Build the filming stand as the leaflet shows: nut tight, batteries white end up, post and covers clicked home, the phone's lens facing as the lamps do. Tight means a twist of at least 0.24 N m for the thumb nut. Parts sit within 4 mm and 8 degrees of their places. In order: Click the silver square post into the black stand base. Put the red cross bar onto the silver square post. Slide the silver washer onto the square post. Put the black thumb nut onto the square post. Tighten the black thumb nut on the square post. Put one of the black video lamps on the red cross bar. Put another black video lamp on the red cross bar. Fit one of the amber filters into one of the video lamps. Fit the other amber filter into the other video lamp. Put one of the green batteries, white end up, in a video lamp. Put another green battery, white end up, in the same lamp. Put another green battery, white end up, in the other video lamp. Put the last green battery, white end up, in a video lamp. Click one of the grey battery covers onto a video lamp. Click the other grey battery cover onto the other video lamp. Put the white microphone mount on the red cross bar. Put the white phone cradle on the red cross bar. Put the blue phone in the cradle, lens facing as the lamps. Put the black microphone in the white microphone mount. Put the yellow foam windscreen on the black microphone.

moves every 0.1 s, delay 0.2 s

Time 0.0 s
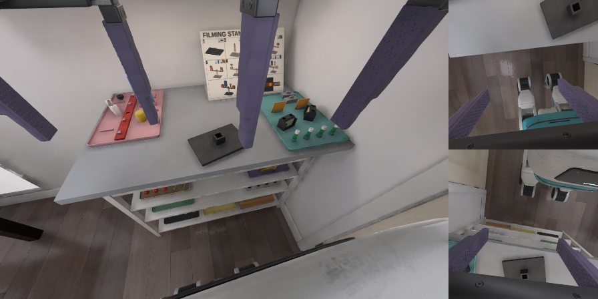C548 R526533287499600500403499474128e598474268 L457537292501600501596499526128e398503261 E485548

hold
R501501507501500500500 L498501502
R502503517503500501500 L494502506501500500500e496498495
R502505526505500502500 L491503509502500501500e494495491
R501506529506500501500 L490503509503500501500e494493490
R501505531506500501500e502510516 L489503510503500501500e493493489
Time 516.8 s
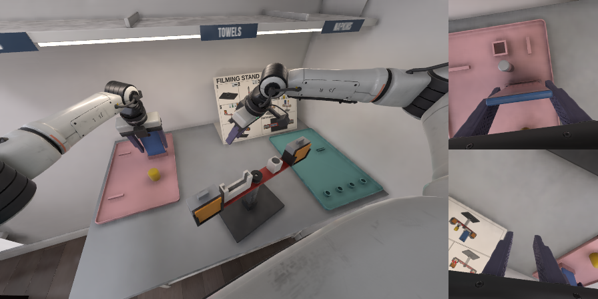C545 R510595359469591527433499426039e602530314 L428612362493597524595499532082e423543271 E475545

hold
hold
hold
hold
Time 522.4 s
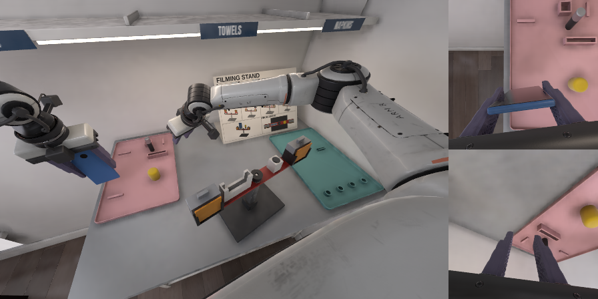C545 R456599363456581539433499426039e560534327 L401597320489597523589499545071e382536236 E475545

R471502503502500502500 L493492471499497500500
R472502504 L495492473499497500500
R472503504501500502500 L496494475
R473503504 L496496477500498499500
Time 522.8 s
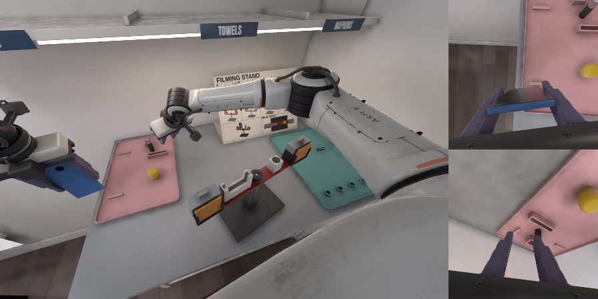C545 R443600365455579540433499426039e546536326 L397594307488597522587499550071e377536224 E475545

R476503504501500501500 L496496478500497499500
R478503503502500501500 L497496478499498500500
R479503503 L498496480499498500500
R482502503501500501500 L499496482
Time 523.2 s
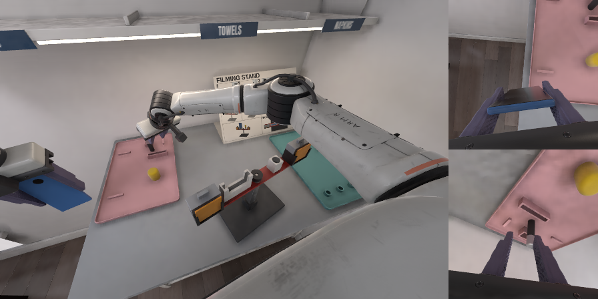C545 R431602366453578541433499426039e535539323 L395592296488597522585499553071e374535214 E475545

R489501501 L500498489
hold
hold
hold
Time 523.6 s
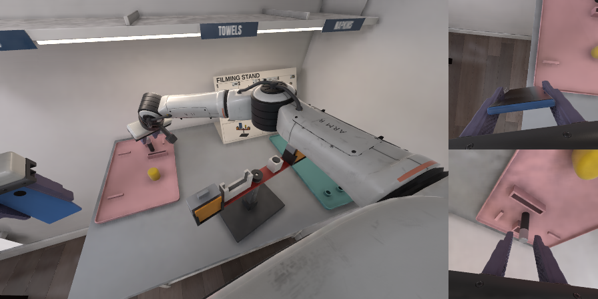C545 R423603367453577542433499426039e527540320 L395591289487597521584499554071e373535208 E475545

hold
hold
L500499500
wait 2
R499501501
R498503502
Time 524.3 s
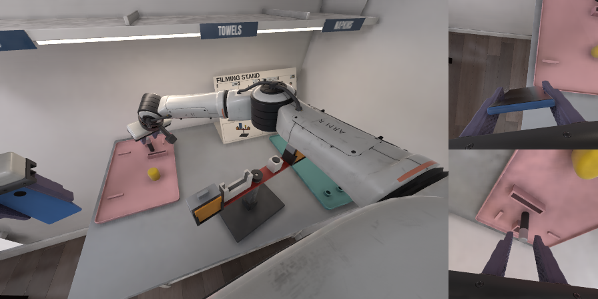C545 R423603367452577542433499426039e527540320 L395591289488597521584499554071e373535208 E475545

R498504502
R497504502500500500492
R497504502
R497504502
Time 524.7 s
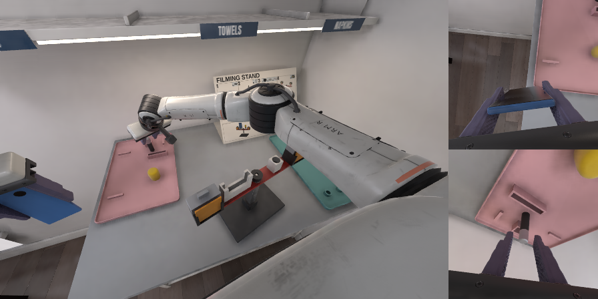C545 R423604368452577542433499426039e526541320 L395591289488597521584499554071e373535208 E475545

R497504502
R497504502
R497505502
R497505503
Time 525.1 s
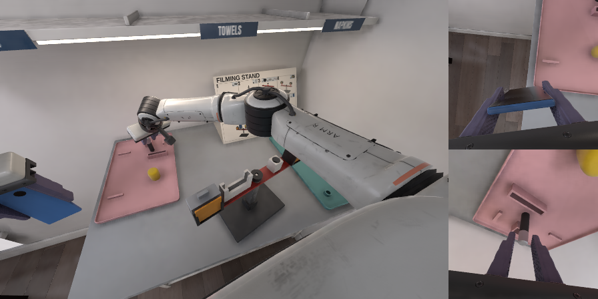C545 R421606369453577542433499426031e524543318 L395591289488597521584499554071e373535208 E475545

R497504503
R498503503501500500500
R498504502
R498505502
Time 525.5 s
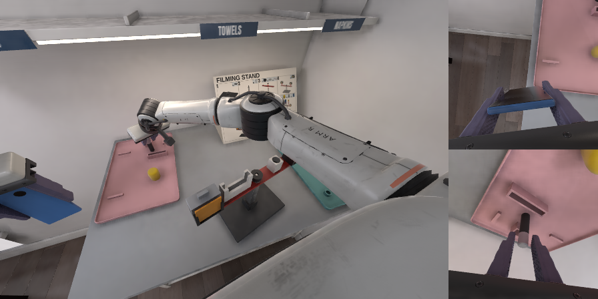C545 R420608370452577542433499426031e521544317 L395591289488597521584499554071e373535208 E475545

R498505502
R498504502
R498504502
R498504502
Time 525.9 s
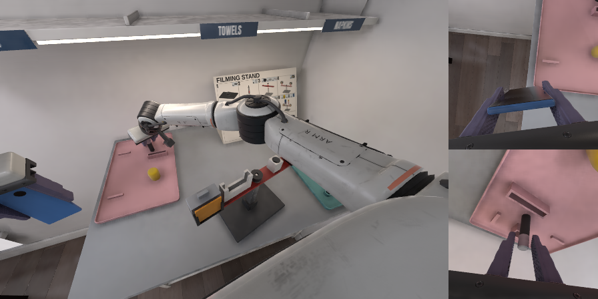C545 R419610371453577543433500426031e520545316 L395591289488597521584499554071e373535208 E475545

R497504502
R497504503
R498504502
R499503501
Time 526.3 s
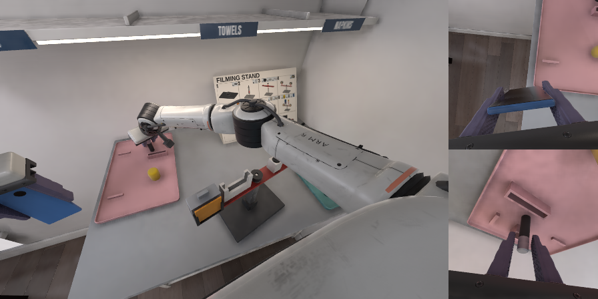C545 R418612372453577543433500426031e518547315 L395591289488597521584499554071e373535208 E475545

hold
hold
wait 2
R500499500500500501470
hold
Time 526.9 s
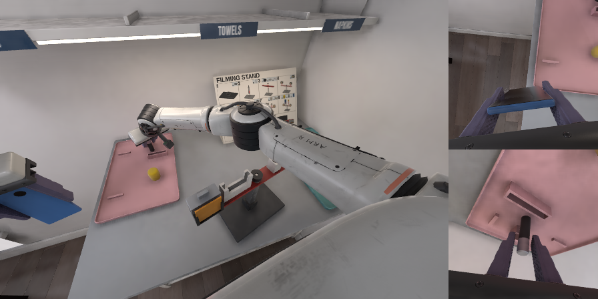C545 R417613373453577543433500426031e517548314 L395591289488597521584499554071e373535208 E475545

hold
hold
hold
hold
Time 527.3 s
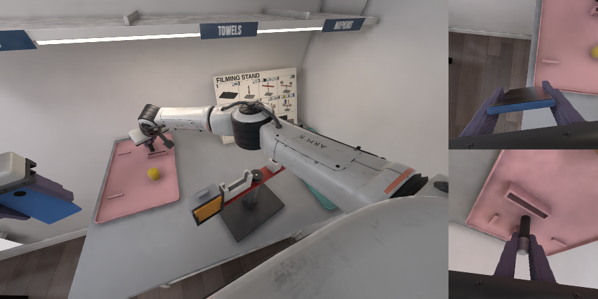C545 R417613373452577543433499426019e517548314 L395591289488597521584499554071e373535208 E475545

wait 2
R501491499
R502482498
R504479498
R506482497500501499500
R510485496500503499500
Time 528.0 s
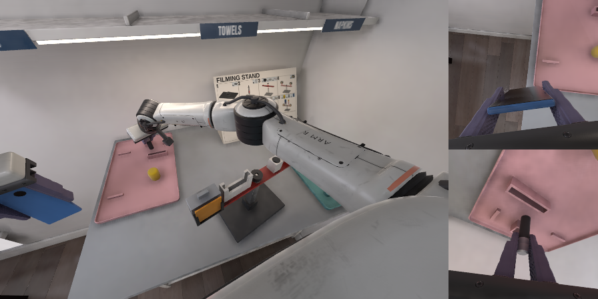C545 R418608372452576543433499426019e519546315 L395591289488597521584499554071e373535208 E475545

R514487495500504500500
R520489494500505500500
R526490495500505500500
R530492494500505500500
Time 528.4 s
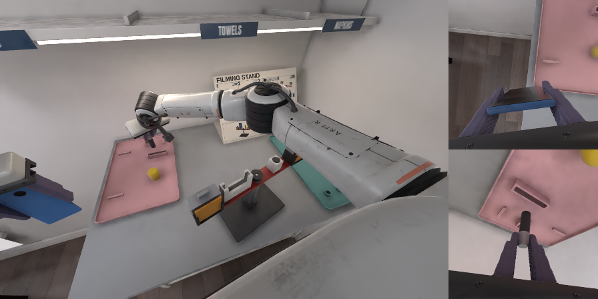C545 R423601370454576545429500429019e524540319 L395591289488597521584499554071e373535208 E475545

R533494493499506499500
R536493492500506499500
R537492491500506500500
R536491490499507500500
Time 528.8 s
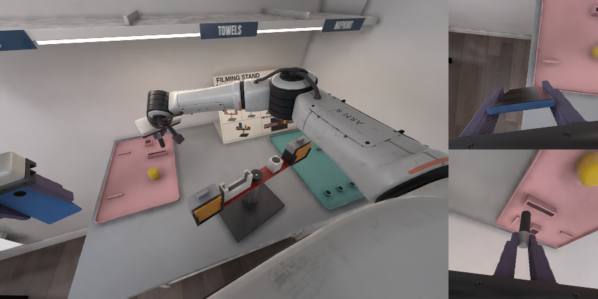C545 R437598367458576549424500436019e536535324 L395591289488597521584499554071e373535208 E475545

R535490490499508499500
R535487490500511499500
R536485491500513499500
R536483492500514499500
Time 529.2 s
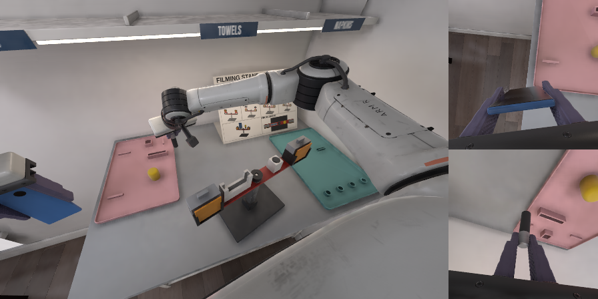C545 R453593363464576554417500445019e549531326 L395591289488597521584499554071e373535208 E475545

R536482492499515500500
R535481492499516500500
R535481492500516499500
R534481491500516499500
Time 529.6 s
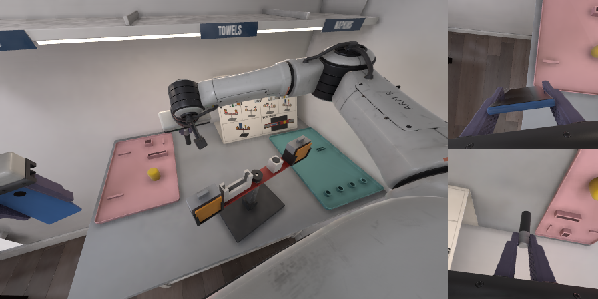C545 R469585359476576560407499464019e557526326 L395591289488597521584499554071e373535208 E475545

R534481490499516499500
R533482490499515499500
R532484491500515500500
R532485490500516500500
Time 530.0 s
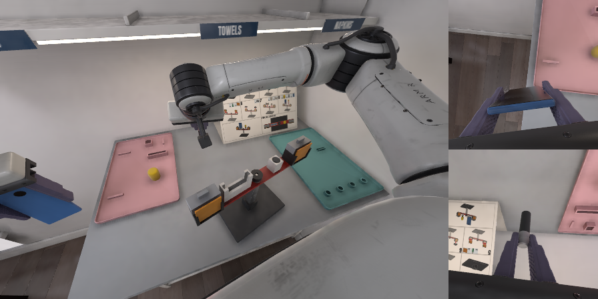C545 R484577355491576564401500487019e562521325 L395591289488597521584499554071e373535208 E475545

R532486489500516499500
R530486488499516499500e503480495
R527487489499515499500e503473492
R517492493500509499500
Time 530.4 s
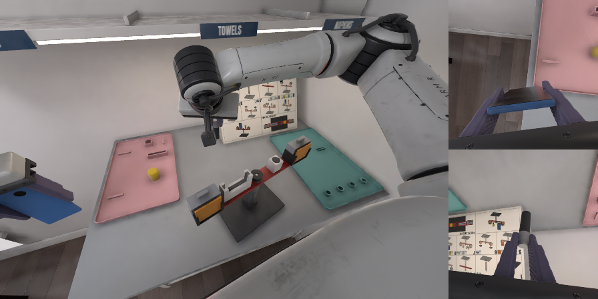C545 R498571350506576564400499510019e566517324 L395591289488597521584499554071e373535208 E475545

hold
hold
hold
R510495496500506500500e502489496
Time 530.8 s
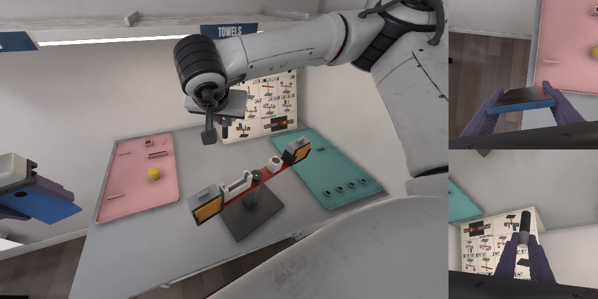C545 R504568348514576563402500521019e567511322 L395591289488597521584499554071e373535208 E475545

R521491492500513501500e504480492
R525489490500515501500e505479490
R526490489499515500500e504480490
R525491489500514499500e503480490
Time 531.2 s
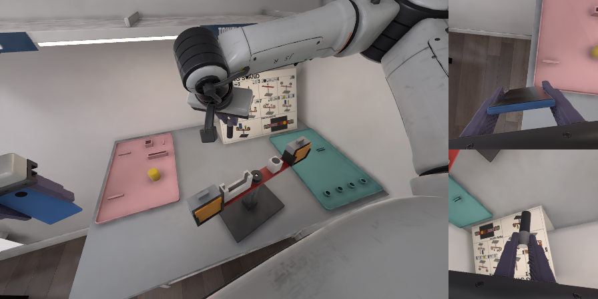C545 R509566346520576561405499533019e567507320 L395592289488597521584499554071e373535208 E475545

R523492487500514499500e502481489
R521493487500514500500e502482488
R521494487500513500500e503483488
R519495486500513500500e502483488
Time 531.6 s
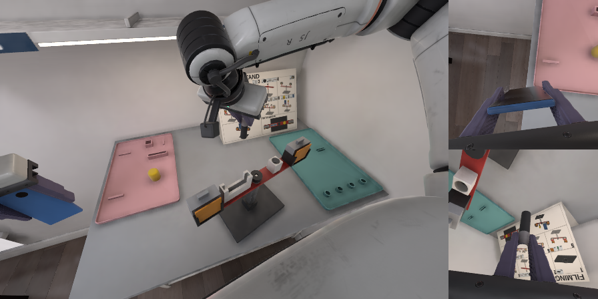C545 R520562340533576555415499552019e569498316 L395592289488597521584499554071e373535208 E475545

R517497485499513500500e499483488
R515497484499512500500e499483488
R515498483500512500500e499485488
R515500482500511500500
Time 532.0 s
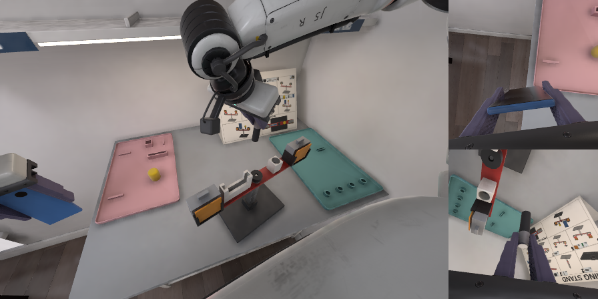C545 R528560334543577548427499568019e570490310 L395592289488597521584499554071e373535208 E475545

R514502481500511500500
R514503479500510500500e501495496
R513502477500509500500
R512503476500509500500
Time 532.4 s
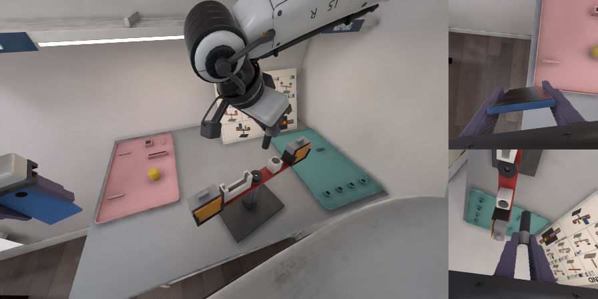C545 R535561326551576540439499579019e570486307 L395592289488597521584499554071e373535208 E475545

R510504479500508500500
R506502488500505500500
hold
hold
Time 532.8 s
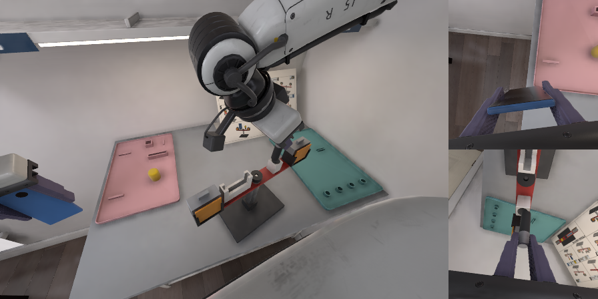C545 R539562316555576534449498586019e571485305 L395592289488597521584499554071e373535208 E475545

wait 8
R500500500
hold
R501500499
hold
hold
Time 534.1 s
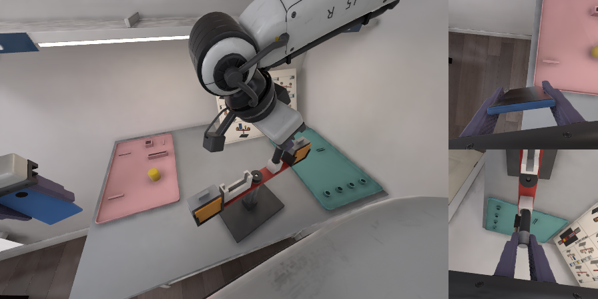C545 R539562316555576533450498586019e571484305 L395592289488597521584499554071e373535208 E475545

R500500499
hold
hold
hold
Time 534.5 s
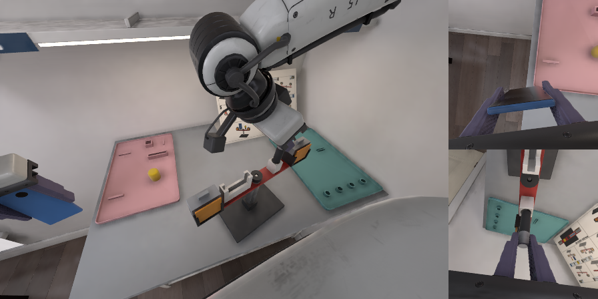C545 R540562315555576533450499586019e571484305 L395592289488597521584499554071e373535208 E475545

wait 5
R500500499
hold
R500499499
hold
hold
hold
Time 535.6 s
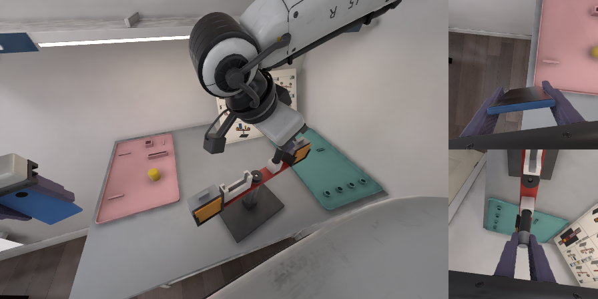C545 R540562315555576533450499586019e571484305 L395592289488597521584499554071e373535208 E475545

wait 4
R499500500
R498500499
hold
R499500499
R499500500
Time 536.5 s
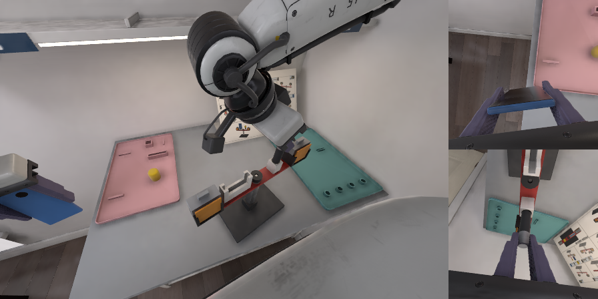C545 R539562315555576533450499586019e571484305 L395592289488597521584499554071e373535208 E475545

hold
R500501501
hold
R500501500
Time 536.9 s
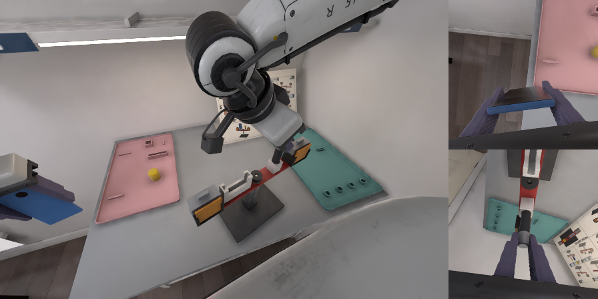C545 R539562315555576533450499586019e570484305 L395592289488597521584499554071e373535208 E475545

R500501500
hold
R500501499
hold
R500501500
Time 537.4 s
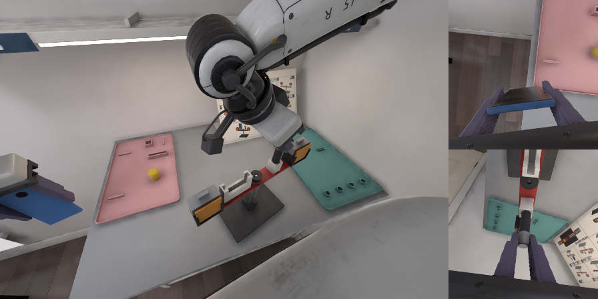C545 R539562315555576534450499586019e570484305 L395592289488597521584499554071e373535208 E475545

R500501500
hold
R500501499
R500502499
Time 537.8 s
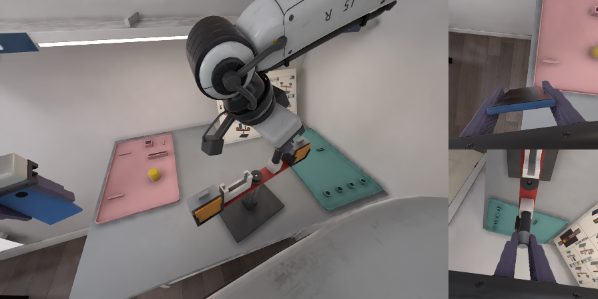C545 R539563315555576533450499586019e570484305 L395592289488597521584499554071e373535208 E475545

R501502499
R501502500
R500502500
R500502500
